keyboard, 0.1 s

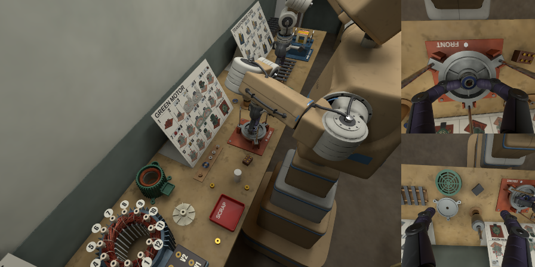R 298 644 908, 0 100 0, -49 0 -87, 126, tips 0 -72 146, 0 72 146. L 173 806 702, -4 100 -7, -49 -8 -87, 26, tips 0 23 130, 0 -19 130. Base. Camera 862, -7 76 65, 100 9 0

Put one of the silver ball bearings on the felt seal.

L> f1 w1 x15
